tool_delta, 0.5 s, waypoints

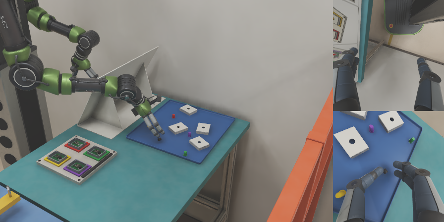R -25 785 1185, 54 81 -23, 2 -29 -96, 22, tips 0 -20 146, 12 18 147, -12 19 147. L -377 750 1517, 11 99 -4, -93 12 35, 126, tips 0 75 145, 12 -74 147, -12 -74 147. Base. Camera 1695, 0 50 86, 100 -1 0

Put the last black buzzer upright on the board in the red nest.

R494499501537567441501t500500500i500500500m500500499 L500500500500500500500 B500500500
